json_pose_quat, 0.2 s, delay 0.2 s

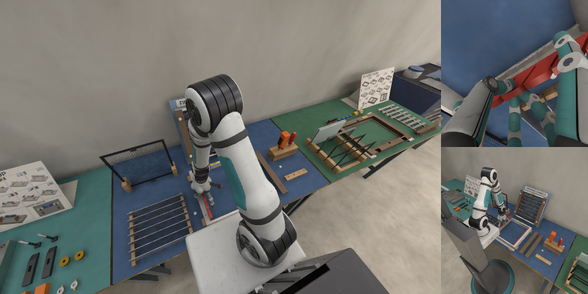R 405 96 79, 1 7 -100, 1 100 7, 8, tips 0 -12 146, 89 -29 145, 7 10 146, -7 10 146, -95 -31 143. Base. Camera 13 157 922, 59 -26 -76, -40 -92 0
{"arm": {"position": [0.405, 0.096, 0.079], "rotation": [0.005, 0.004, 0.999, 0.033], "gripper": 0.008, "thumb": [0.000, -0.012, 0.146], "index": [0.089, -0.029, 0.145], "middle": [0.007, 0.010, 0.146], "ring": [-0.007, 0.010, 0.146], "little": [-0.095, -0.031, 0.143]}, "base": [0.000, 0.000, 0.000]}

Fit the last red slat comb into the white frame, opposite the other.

{"arm": {"position": [0.405, 0.096, 0.070], "rotation": [0.022, 0.003, 0.999, 0.039], "gripper": 0.000, "thumb": [0.000, 0.009, 0.132], "index": [0.090, -0.029, 0.145], "middle": [0.003, -0.007, 0.136], "ring": [-0.003, -0.008, 0.135], "little": [-0.100, -0.032, 0.140]}}
